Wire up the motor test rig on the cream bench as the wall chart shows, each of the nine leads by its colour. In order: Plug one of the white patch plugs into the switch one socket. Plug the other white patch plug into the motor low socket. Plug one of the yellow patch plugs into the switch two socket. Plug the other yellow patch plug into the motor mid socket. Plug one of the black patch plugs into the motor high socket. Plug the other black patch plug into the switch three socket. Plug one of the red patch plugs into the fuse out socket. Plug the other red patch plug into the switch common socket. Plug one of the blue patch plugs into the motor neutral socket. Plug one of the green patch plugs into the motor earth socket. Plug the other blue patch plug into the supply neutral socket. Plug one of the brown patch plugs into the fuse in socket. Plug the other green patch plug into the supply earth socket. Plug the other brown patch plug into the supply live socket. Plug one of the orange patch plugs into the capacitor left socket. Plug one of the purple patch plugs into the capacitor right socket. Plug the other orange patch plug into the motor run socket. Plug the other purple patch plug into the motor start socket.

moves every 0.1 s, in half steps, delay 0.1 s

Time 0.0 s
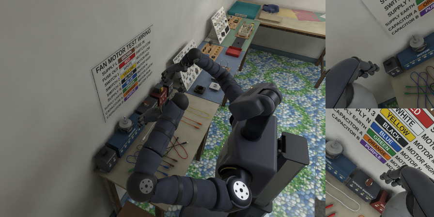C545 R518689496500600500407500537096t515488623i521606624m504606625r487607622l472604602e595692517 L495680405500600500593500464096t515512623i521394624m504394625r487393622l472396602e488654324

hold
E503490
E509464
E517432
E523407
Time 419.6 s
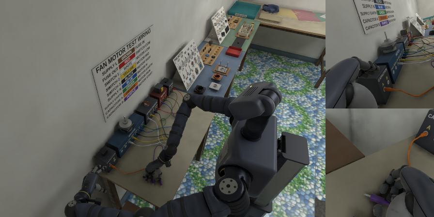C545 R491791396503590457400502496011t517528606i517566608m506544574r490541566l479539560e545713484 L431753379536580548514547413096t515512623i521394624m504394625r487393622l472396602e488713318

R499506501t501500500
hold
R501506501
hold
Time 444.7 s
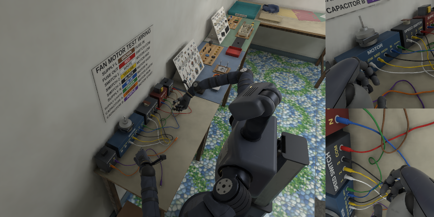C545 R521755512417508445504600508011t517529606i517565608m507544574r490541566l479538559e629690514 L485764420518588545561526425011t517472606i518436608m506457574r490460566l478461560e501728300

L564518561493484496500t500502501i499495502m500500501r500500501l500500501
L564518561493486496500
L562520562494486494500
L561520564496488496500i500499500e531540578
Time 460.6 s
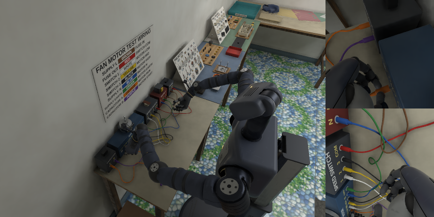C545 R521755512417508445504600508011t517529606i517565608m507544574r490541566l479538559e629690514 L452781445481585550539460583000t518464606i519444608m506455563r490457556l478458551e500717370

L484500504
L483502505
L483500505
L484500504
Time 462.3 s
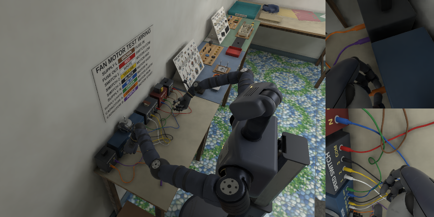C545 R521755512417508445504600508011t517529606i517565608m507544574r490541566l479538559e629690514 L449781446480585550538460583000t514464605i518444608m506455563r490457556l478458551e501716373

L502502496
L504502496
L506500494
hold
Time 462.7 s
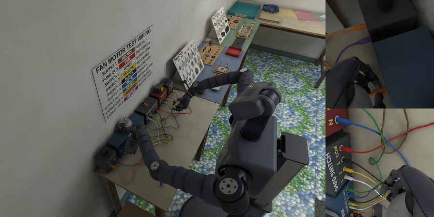C545 R521755512417508445504600507011t517529606i517565608m507544574r490541566l479538559e629690514 L449781446480584550538460583000t515464606i519444608m506455563r490457556l478458551e500717371

hold
L504500496
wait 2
L501498499500500500500
hold
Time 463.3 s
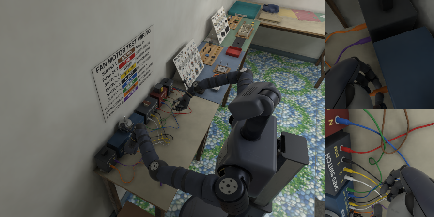C545 R521755512417508445504600507011t517529606i517565608m507544574r490541566l479538559e629690514 L450781446481585550539460583000t516465606i519444608m506455563r490457556l478458551e500717371

Lt504479487
hold
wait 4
L501500499t502485491i503514491
Lt501495498i501505498
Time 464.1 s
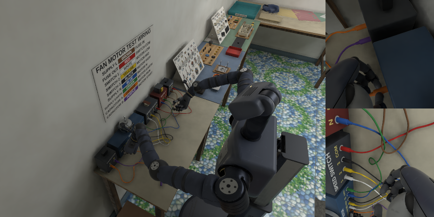C545 R521755512417508445504600507011t517529606i517565608m507544574r490541566l479538559e629690514 L450781446481585550539460583000t516464606i519444608m506455563r490457556l478458551e501717371

Lt500501500i500499500
Lt500503500i499498500
L500500500t500504500i499496499
Lt500505500i499495500m500500501
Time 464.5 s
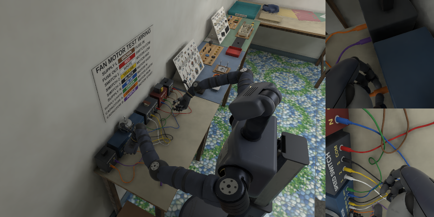C545 R521755512417508445504600508011t517529606i517565608m507544574r490541566l479538559e629690514 L450781446481585550538460583003t516467606i518443609m506455563r490457556l478458551e501717371

Lt501506500i499493499m500501505r500501504l500500503
Lt501503501m500502507l500502505
Lt502500500m500502508r500502507l501503505
Lm500500506l501502504
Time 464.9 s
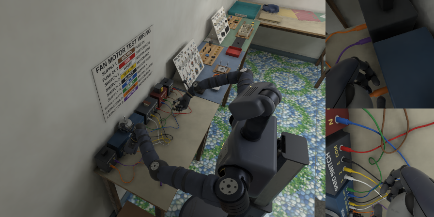C545 R521755512417508445504600507011t517529606i517565608m507544574r490541566l479538559e629690514 L450781446481585550538460583011t516472606i518436607m506457568r490458560l478459555e501717371

Lm500499504r500501505l500500502
Lr500500502l500500502
Lr500500502l500500502
Lm500500501
hold
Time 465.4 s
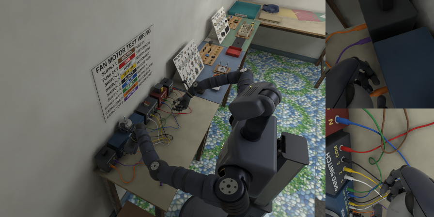C545 R521755512417508445504600507011t517529606i517565608m507544574r490541566l479538559e629690514 L450781446481585550539460583010t517471606i517435607m506456573r490460565l479461559e501717371

hold
L507486487503500503500t500501500i500499500
L516470473504500507500
L529462455503502506500
L542464449499508501500
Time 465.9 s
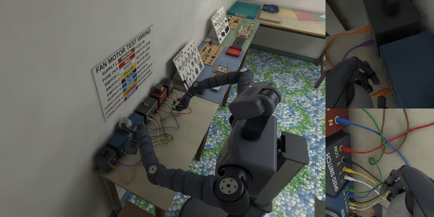C545 R521755513417508445504600507011t517529606i517565608m507544574r490541566l479538559e629690514 L451778444478583551540460583011t517472606i517434607m506456574r490460566l479461559e497717365

L546476453494518503500
L546488464491528505500e481496446
L540494473489532505500
L533494477490532507500
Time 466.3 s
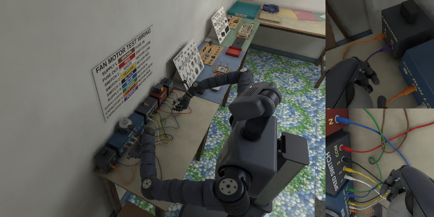C545 R521755512417508445504600507011t517529606i517565608m507544574r490541566l479538559e629689514 L461772434482584551551464578012t517472606i518434608m506456574r490460566l479461559e492718351

L529498478491532505500
L526498481493534507500
L523498484493534507500
L522498485493532507500
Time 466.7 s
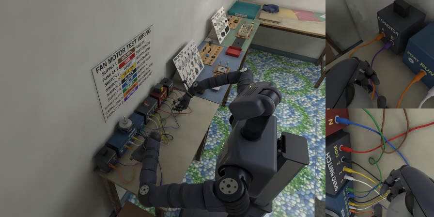C545 R521755512417508445504600507011t517529606i517565608m507544574r490541566l479538559e629689514 L468771429490587549571472565012t517472606i518434608m506456574r490460566l479461559e490717343

L520498486496532507500e488486470
L519498485496532507500e489484469
L517498483496532507500e492488466
L517498483498534507500e495488463
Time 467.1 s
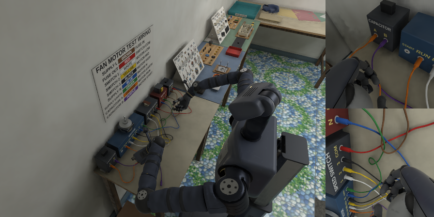C545 R521755512417508445504600507011t517529606i517565608m507544574r490541566l479538559e629690514 L473771426497589546586479546012t517472606i518434608m506456574r490460566l479461559e488715336

L516500485498534504500
L514498486498534504500
L514500486498534504500
L514500486500534503500
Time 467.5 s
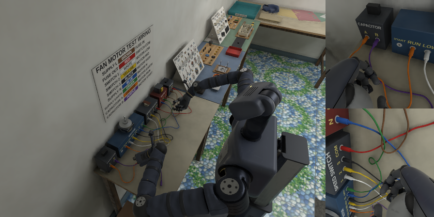C545 R521755512417508445504600507011t517529606i517565608m507544574r490541566l479538559e629689514 L477771422504589545596484523012t517472606i518434608m506456574r490460566l479461559e487712328

L514502486501534504500
L514502486501534504500e497482465
L513500488500534503500
L510498487500532503500
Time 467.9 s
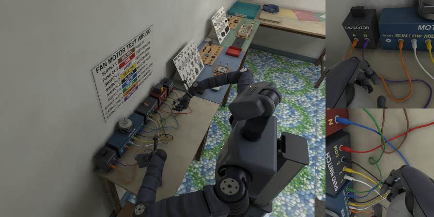C545 R521755512417508445504600507011t517529606i517565608m507544574r490541566l479538559e629690514 L481771419513590542599487497012t517472606i518434608m506456574r490460566l479461559e487710320

L510500487501532504500
L510500487501534504500
L510498487503534503500
L510500487501534501500
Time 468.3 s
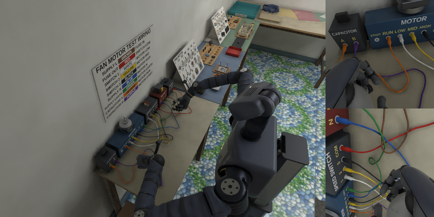C545 R521755512417508445504600507011t517529606i517565608m507544574r490541566l479538559e629690514 L483771417520590538596490472012t517472606i518434608m506456574r490460566l479461559e487706313

L510502487501534501500e499474482
L507502490503534503500
L507502490503534503500
L510502490501534501500
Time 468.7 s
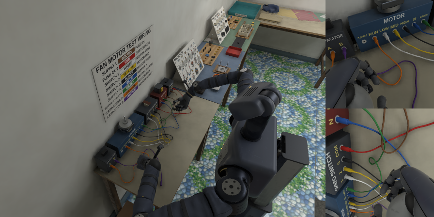C545 R521755512417508445504600507011t517529606i517565608m507544574r490541566l479538559e629690514 L486771414528590533585492448012t517472606i518434608m506456574r490460566l479461559e487702308

L509502492501534501500
L509500492501534501500
L509500492501534501500e490452513
L509502492503534503500e488442522
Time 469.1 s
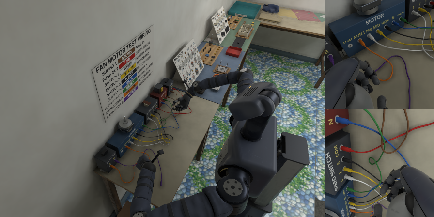C545 R521755512417508445504600507011t517529606i517565608m507544574r490541566l479538559e629690514 L488772412535590526569494428012t517472606i518434608m506456574r490460566l479461559e486695308

L509502492501530501500e489442529
Re499494501 L506500492500528500500e494448531
L503500492501526501500
L502502493501524501500e499504501
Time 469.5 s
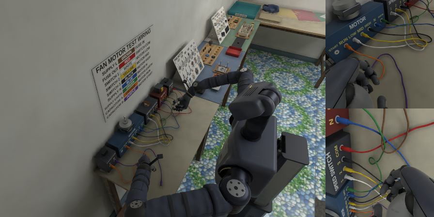C545 R521755512417508445504600508011t517529606i517565608m507544574r490541566l479538559e629689514 L490772410539590518550496414012t517472606i518434608m506456574r490460566l479461559e484683313

L507502493501526501500e505540476
L511502492503528500500
L510502490503532500500
L509500492503534500500
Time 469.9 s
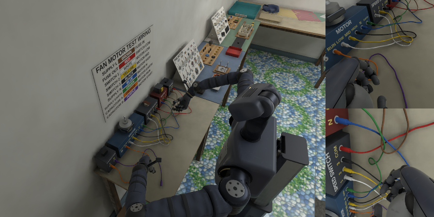C545 R521755512417508445504600507011t517529606i517565608m507544574r490541566l479538559e629690514 L491773408541591512533498406012t517472606i518434608m506456574r490460566l479461559e485689310

L509504492501534499500
L507502493501534501500
L507502493501536501500
L507502493501536499500e500516520
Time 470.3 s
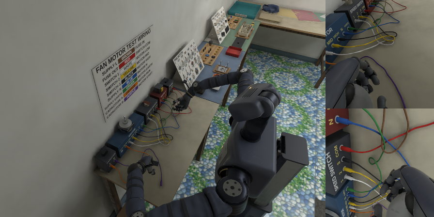C545 R521755512417508445504600508011t517529606i517565608m507544574r490541566l479538559e629690514 L493773406542591502508499400012t517472606i518434608m506456574r490460566l479461559e486699309

L507504493501534499500
L509504495501534501500
L510504493500534500500
L509502495500534500500
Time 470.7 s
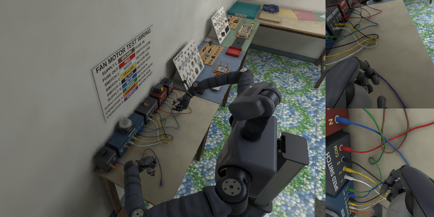C545 R521755512417508445504600507011t517529606i517565608m507544574r490541566l479538559e629690514 L495774404542591492481500402012t517472606i518434608m506456574r490460566l479461559e486702313

L510504493500534500500
L510502493500534500500
L509502492500534500500e496500531
L510504493500534500500e496498534
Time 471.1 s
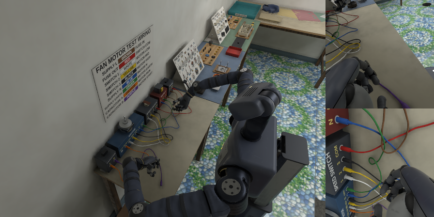C545 R521755512417508445504600507011t517529606i517565608m507544574r490541566l479538559e629690514 L497774402538591482456501410012t517472606i518434608m506456574r490460566l479461559e485704319

L509506495500534500500e498502535
L509506495500534500500e499504534
L510506493500534500500e499504534
L510508493500534500500e501504535
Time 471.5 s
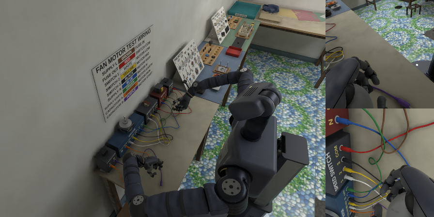C545 R521755512417508445504600507011t517529606i517565608m507544574r490541566l479538559e629690514 L498775400532591473435501424012t517472606i518434608m506456574r490460566l479461559e485705327

L509510495499532501500
L507508496499522501500
L504504499500510500500
hold
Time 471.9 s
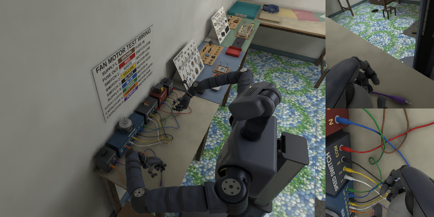C545 R521755512417508445504600507011t517529606i517565608m507544574r490541566l479538559e629690514 L500777399525591466419500441012t517472606i518434608m506456574r490460566l479461559e485706333

hold
L504504496500514500500
L509510495500528500500
L510514496500534500500
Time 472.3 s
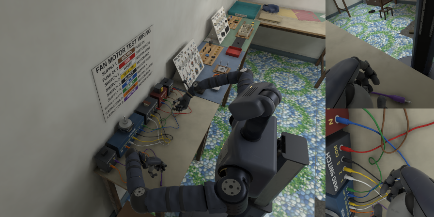C545 R521755512417508445504600508011t517529606i517565608m507544574r490541566l479538559e629690514 L500778398524591465416501445012t517472606i518434608m506456574r490460566l479461559e485706335

L510514496500534500500
L510514493500534500500e505500534
L511514492500534500500
L510514493499534501500
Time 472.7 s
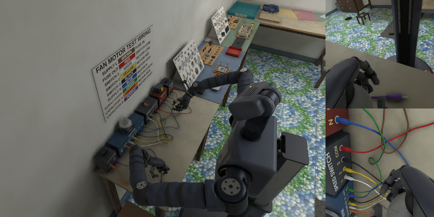C545 R521755512417508445504600507011t517529606i517565608m507544574r490541566l479538559e629690514 L502781397514591461405501468012t517472606i518434608m506456574r490460566l479461559e486707342

L510514493499534501500
L509512495500530500500
L507510496500524500500
L504508496500518500500
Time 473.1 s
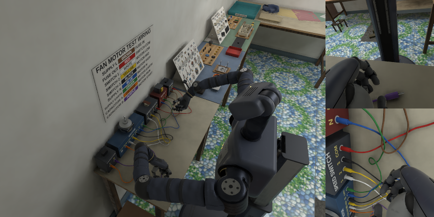C545 R521755512417508445504600507011t517529606i517565608m507544574r490541566l479538559e629690514 L504784396503591458400501493012t517472606i518434608m506456574r490460566l479461559e488708348

L504504499500512500500
L501502499
L500500500500502500500
hold
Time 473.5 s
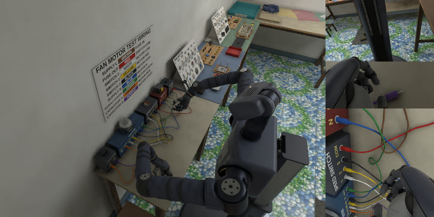C545 R521755512417508445504600507011t517529606i517565608m507544574r490541566l479538559e629690514 L504785395499591458400500503012t517472606i518434608m506456574r490460566l479461559e488709350

hold
L500506494
L499514490
L496518487
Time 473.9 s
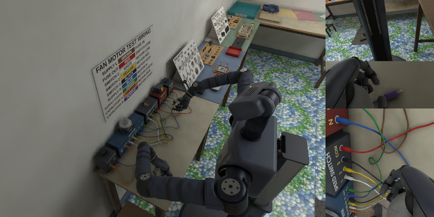C545 R521755512417508445504600507011t517529606i517565608m507544574r490541566l479538559e629690514 L504786395499591458400501503012t517472606i518434608m506456574r490460566l479461559e488709350

L495516489501500501500e500500497
L497516489e500500497
L499514490e500504497
L499510493e500506497
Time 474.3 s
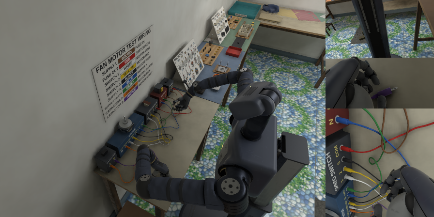C545 R521755512417508445504600507011t517529606i517565608m507544574r490541566l479538559e628689514 L504790392499591458400500503012t517472606i518434608m506456574r490460566l479461559e489710349

hold
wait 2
L500500500
L500504500
L500506500
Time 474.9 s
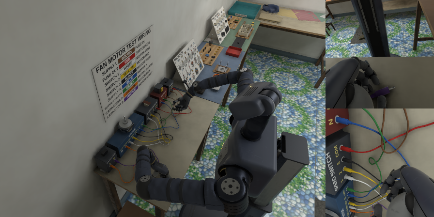C545 R521755512417508445504600507011t517529606i517565608m507544574r490541566l479538559e629689514 L503790392499591458400500503012t517472606i518434608m506456574r490460566l479461559e489711349

L500506500
L500506500
L501506501
L500504500
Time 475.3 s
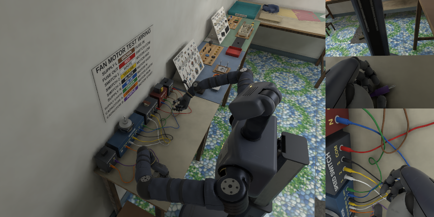C545 R521755512417508445504600507011t517529606i517565608m507544574r490541566l479538559e629689514 L503792392499591458400500503012t517472606i518434608m506456574r490460566l479461559e489712349

L500504500
L500506500
L500500500
Lt499500501
hold
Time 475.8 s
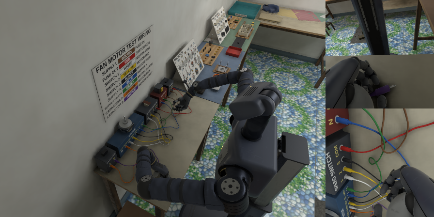C545 R521755512417508445504600508011t517529606i517565608m507544574r490541566l479538559e629689514 L504792392499591459400500503012t518472606i518434607m506456574r490460566l479461559e489712349

hold
Lt499501501
hold
Lt500495500i501505500
Li500505500
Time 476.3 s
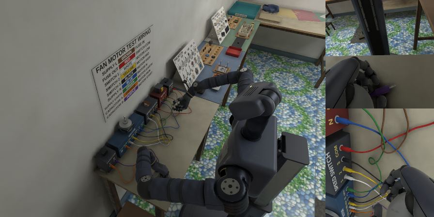C545 R521755512417508445504600507011t517529606i517565608m507544574r490541566l479538559e629689514 L504792392499591459400500503012t518472606i518434607m506456574r490460566l479461559e489712349

Li500505500
Li500505500
L501500499i501505500
Lt500499500i501505500
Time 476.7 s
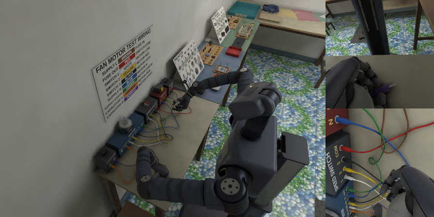C545 R521755512417508445504600507011t517529606i517565608m507544574r490541566l479538559e629689514 L503792392499591459400500503003t518467606i518441608m506456574r490460566l479461559e489712349

Lt500497500i501505500
L499502499t500500499i500501499
Lt500497498i500502498m500500497r500500497l500500498
hold
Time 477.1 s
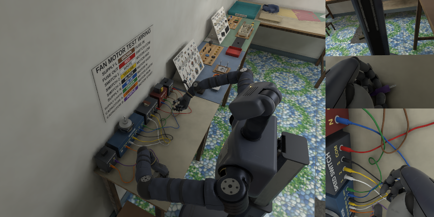C545 R521755512417508445504600507011t517529606i517565608m507544574r490541566l479538559e629689514 L504792392499591459400500503002t518467606i519443608m506456574r490460566l479461559e489712349

Lt500496499i500504499m500500497r500500497l501500497
Lm500500497r500500497
L500502500m500500497l501499498
Lm500500497r500500497l500500498
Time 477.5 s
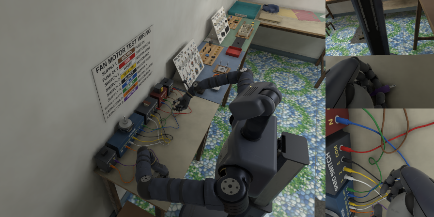C545 R521755512417508445504600507011t517529606i517565608m507544574r490541566l479538559e629689514 L503792392499591458400500503001t518466606i519444608m507456570r490460562l479461556e489712349

hold
L500502500m500500497r500499497l500500498
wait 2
Lt501496498i501504498m500499498r499499499l500499499
L500500500i501505498r499499499
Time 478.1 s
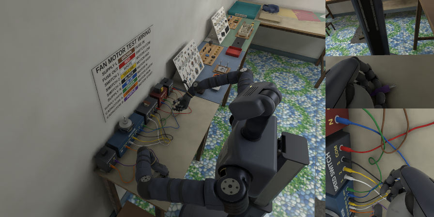C545 R521755512417508445504600507011t517529606i517565608m507544574r490541566l479538559e629689514 L503792392499591458400500503001t518466606i519444608m507456566r491459558l479460553e489712349

L500494500t500494498m500499498r499499498l500499499
L500486500l500499499
L500482500t500496499i501504498r500499499
L501482499t500498499i500503498m500500501r500500501
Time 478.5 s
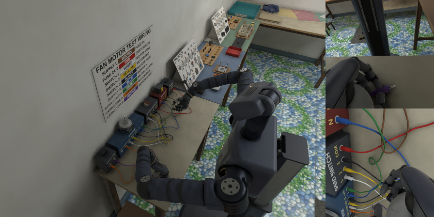C545 R521755512417508445504600507011t517529606i517565608m507544574r490541566l479538559e629689514 L503791392499591458400500503001t518465606i519444608m507455563r490458557l478459552e489711349

Lm500501502r500500502l501501502
L500496500t501498499m500501503r500501503
Lm500501503
L500500500
